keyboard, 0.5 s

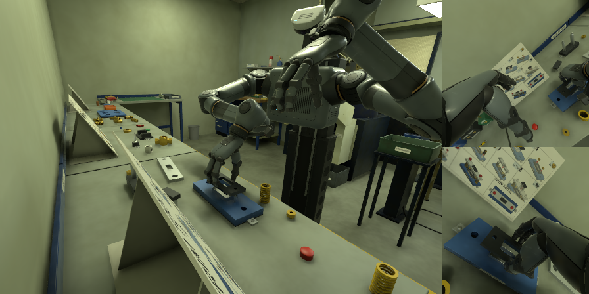R 18 300 600, 0 100 1, -83 0 -56, 49, tips 17 14 124, 27 80 125, 6 80 124, -13 42 57. L 168 50 465, 1 100 -1, 88 0 47, 96, tips 17 13 122, 29 -106 123, 6 -107 125, -18 -107 121. Base. Camera 1232, 1 31 95, 100 -2 0

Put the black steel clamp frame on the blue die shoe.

R> f4 x15
